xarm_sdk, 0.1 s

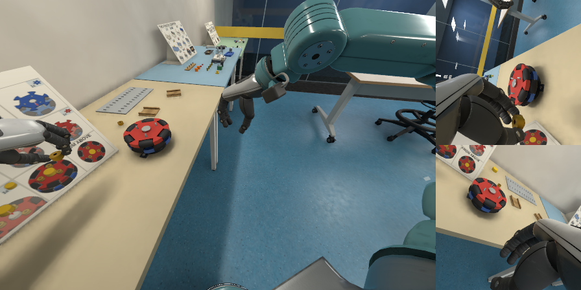R 473 -192 152, 0 -1 -100, 91 42 0, 31, tips 15 24 124, 24 70 125, 6 70 125. L 534 213 152, 50 9 -86, -41 90 -14, 16, tips 15 -30 125, 24 -61 126, 6 -61 125. Base. Head -23 44. Camera 203 -32 382, 66 -27 -70, -38 -92 0
right.set_servo_cartesian([472.7, -191.8, 152.2, 179.9, 0.4, 114.8])
right.set_gripper_position(274)
right.move_thumb(14.8, 23.8, 124.1)
right.move_index(23.9, 69.9, 125.2)
right.move_middle(6.2, 69.5, 125.1)
left.set_servo_cartesian([533.9, 212.8, 152.2, -170.5, 28.8, -151.0])
left.set_gripper_position(143)
left.move_thumb(14.6, -29.6, 124.9)
left.move_index(24.2, -60.9, 125.7)
left.move_middle(6.2, -60.5, 125.0)
base.move(0.0, 0.0, 0.0)
head.move(-22.5, 44.3)

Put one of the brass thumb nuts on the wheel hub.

right.set_servo_cartesian([472.6, -191.4, 152.5, 179.9, 0.3, 114.9])
right.set_gripper_position(273)
right.move_thumb(14.6, 23.7, 124.0)
right.move_index(23.9, 70.2, 125.2)
right.move_middle(6.3, 70.1, 125.1)
left.set_servo_cartesian([564.7, 166.2, 147.3, -170.4, 29.5, -153.4])
left.set_gripper_position(111)
left.move_thumb(15.2, -31.7, 124.6)
left.move_index(23.3, -58.7, 125.6)
left.move_middle(6.2, -60.6, 124.9)
base.move(0.0, -0.1, 0.0)
head.move(-22.4, 44.3)
